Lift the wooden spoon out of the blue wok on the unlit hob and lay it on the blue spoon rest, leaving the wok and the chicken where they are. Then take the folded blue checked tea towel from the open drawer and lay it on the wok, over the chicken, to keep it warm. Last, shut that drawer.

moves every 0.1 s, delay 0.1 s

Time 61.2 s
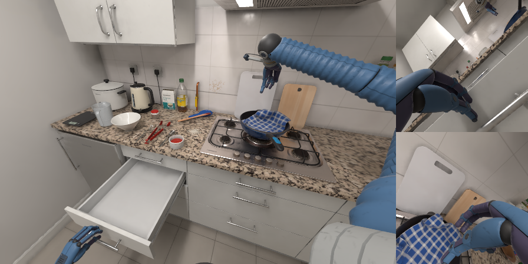C533 R589552446505599514573486567056t515506644i524577642m506577642r491532571e655534338 L389688331528550582485587453015t515474645i523444643m506444642r490443637e320593209

L512499536
L514499543
L516499546
L516499547m500498502
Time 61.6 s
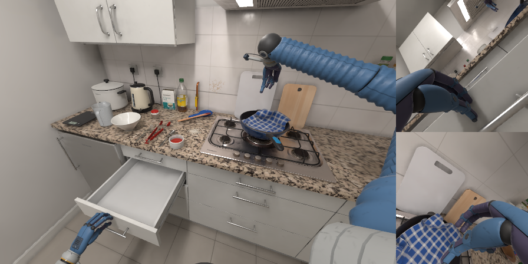C533 R589552446505599514573486567056t515506644i524577642m506577642r491532571e655534338 L394687347528550582485587453014t515474645i523444642m506445641r490443637e323596221

L516498548e514510541
L516498548
L517498548m500498501
L516499547
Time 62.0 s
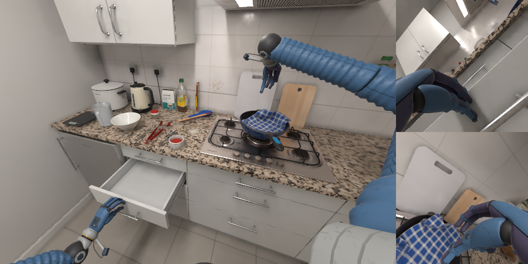C533 R589552446505599514573486567056t515506644i524577642m506577642r491532571e655534338 L402687369528550582485587453015t515474645i523444643m506445642r490443637e329602240

L516499547e519509540
L516498547e521507541
L517498547m500497501
L516498547
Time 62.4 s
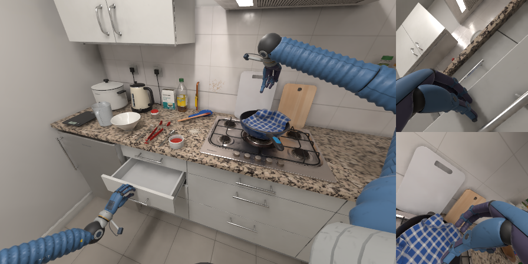C533 R589552445505599514573486567056t515506644i524577642m506577642r491532571e655534337 L408687387528550582485587453015t515474645i523444643m506444642r490443637e335605252

L516498547
L516498547
L516498545e529505539
L514498541
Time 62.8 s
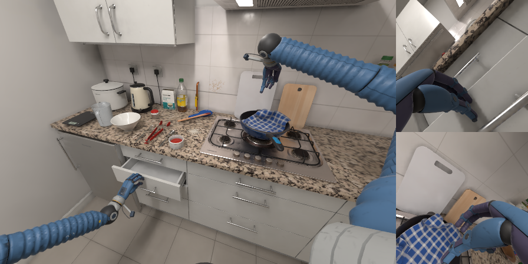C533 R589552445505599514573486567056t515506644i524577642m506577642r491532571e655534337 L414688406528550582485587453015t515474645i523444643m506443642r490443637e345608266

L513497536
L510497529
L508497524
L506498519
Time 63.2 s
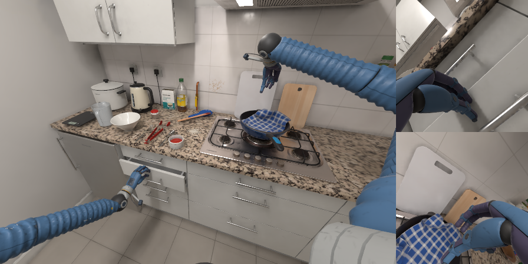C533 R589552445505599514573486567056t515506644i524577642m506577642r491532571e655534337 L419687421528550582485587452015t515474645i523444643m506444642r490443637e355609278

L506498517
L505498514m501497502
L504498512
L503498508
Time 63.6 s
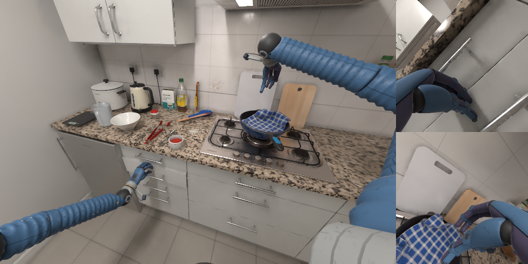C533 R589552445505599514573486567056t515506644i524577642m506577642r491532571e655534337 L422687428528550582485587453016t515474645i523444643m506442643r490443637e361610283

L501498504m499501499
L500498501m499502499
Lm499501499
L500499499
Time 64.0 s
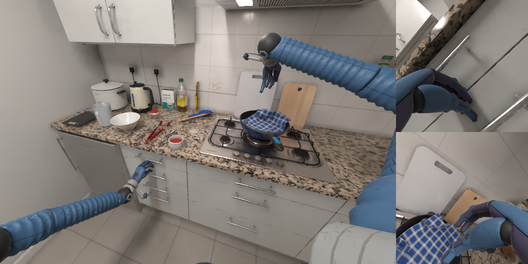C533 R589552445505599514573486567056t515506644i524577642m506577642r491532571e655534337 L422687430527550582485587453015t515474645i523444643m506444642r490443637e363611285

hold
hold
hold
L498497494
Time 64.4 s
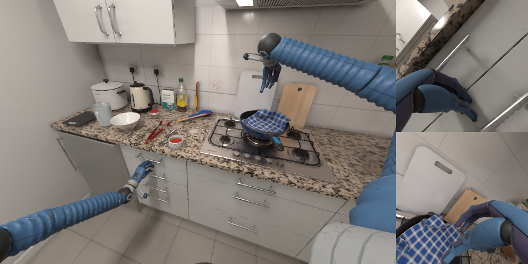C533 R589552445505599514573486567056t515506644i524577642m506577642r491532571e655534337 L422687430527550582485587452015t515474645i523444643m506444642r490443637e363611285

L496496488
L492494480
L491492472e481494484
L487489463e474491478
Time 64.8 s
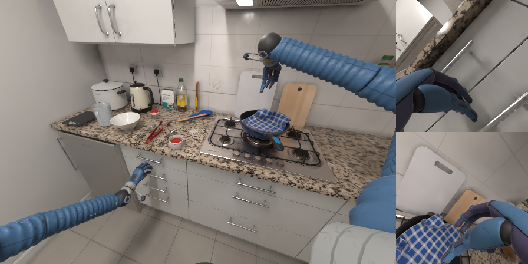C533 R589552445505599514573486567056t515506644i524577642m506577642r491532571e655534337 L420686424527550582485586452015t515474645i523444643m506443642r490443637e358610281

L486484458
L484481454
L484477454501501500500
L486478459
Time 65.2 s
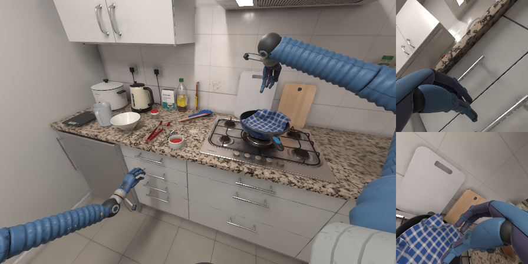C533 R589552445505599514573486567056t515506644i524577642m506577642r491532571e655534337 L414680406527550582484586452015t515474645i523444643m506443642r490443637e345605268

L488480466e479485475
L492485475
L494489483
L497495491
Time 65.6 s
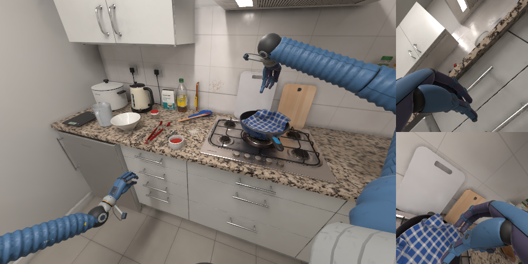C533 R589552445505599514573486567056t515506644i524577642m506577642r491532571e655534337 L410673394527550582484587453015t515474645i523444643m506443642r490443637e335600256

L499497497
hold
hold
hold
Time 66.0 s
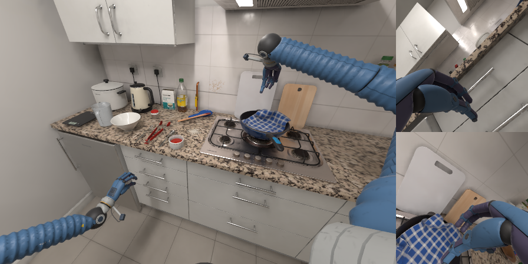C533 R589552445505599514573486567056t515506644i524577642m506577642r491532571e655534337 L410673392527550582484587453015t515474645i523444643m506443642r490443637e334599254

hold
L500497499
hold
hold
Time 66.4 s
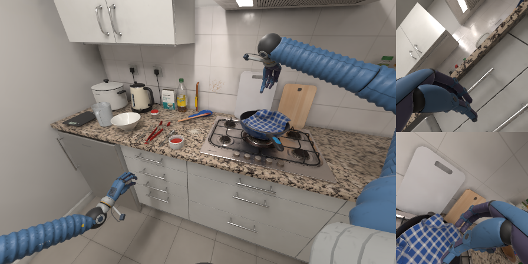C533 R589552445505599514573486567056t515506644i524577642m506577642r491532571e655534337 L410672392528550582484587453015t515474645i523444643m506443642r490443637e334599254

hold
hold
hold
hold
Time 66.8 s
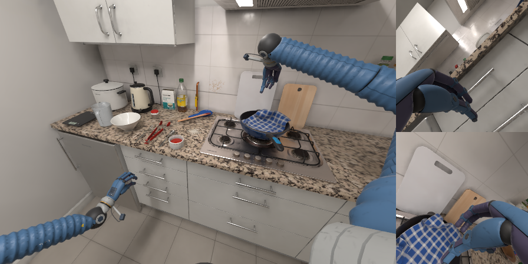C533 R589552445505599514573486567056t515506644i524577642m506577642r491532571e655534337 L410672392528550582484587453015t515474645i523444643m506443642r490443637e334599254

hold
hold
hold
hold
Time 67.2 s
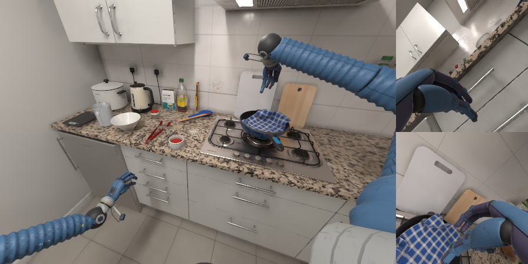C533 R589552445505599514573486567056t515506644i524577642m506577642r491532571e655534337 L410672392528550582484587453015t515474645i523444643m506443642r490443637e334599254

hold
hold
hold
hold
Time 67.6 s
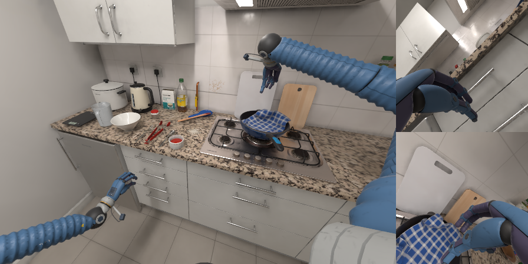C533 R589552445505599514573486567056t515506644i524577642m506577642r491532571e655534337 L410672392528550582484587453015t515474645i523444643m506443642r490443637e334599254

hold
hold
hold
hold
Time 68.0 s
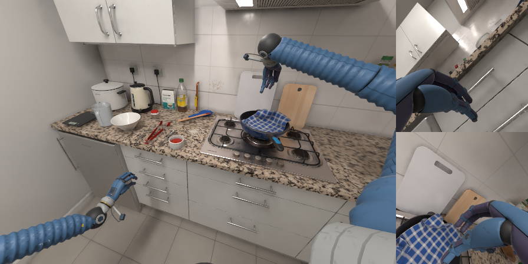C533 R589552445505599514573486567056t515506644i524577642m506577642r491532571e655534337 L410672392528550582484587453015t515474645i523444643m506443642r490443637e334599254

done
